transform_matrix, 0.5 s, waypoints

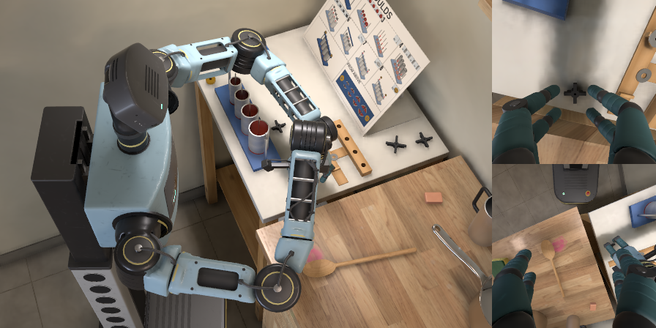R 411 -18 251, 0 0 -100, 0 100 0, 112, tips 19 -66 131, 19 66 131, -19 66 131, -19 -66 131. L 466 136 43, 0 0 -100, 80 59 0, 36, tips 19 26 131, 19 -27 131, -19 -27 131, -19 26 131. Base. Camera 271 -752 1550, 1 53 -85, 100 -1 0
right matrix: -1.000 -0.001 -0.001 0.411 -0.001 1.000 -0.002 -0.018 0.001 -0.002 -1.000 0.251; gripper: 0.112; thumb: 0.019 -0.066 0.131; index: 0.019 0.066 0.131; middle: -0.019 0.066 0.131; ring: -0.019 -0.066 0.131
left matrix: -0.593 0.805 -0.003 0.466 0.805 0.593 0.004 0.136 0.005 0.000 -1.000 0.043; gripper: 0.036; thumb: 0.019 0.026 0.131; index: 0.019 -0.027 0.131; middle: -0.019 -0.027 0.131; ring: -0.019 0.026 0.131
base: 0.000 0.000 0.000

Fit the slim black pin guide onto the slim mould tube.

right matrix: -1.000 -0.001 0.000 0.411 -0.001 1.000 -0.002 -0.017 0.000 -0.002 -1.000 0.251
left matrix: -0.593 0.805 -0.002 0.467 0.805 0.593 0.004 0.137 0.004 0.001 -1.000 0.018; gripper: 0.013; thumb: 0.019 0.014 0.130; index: 0.019 -0.012 0.129; middle: -0.019 -0.012 0.129; ring: -0.019 0.012 0.129
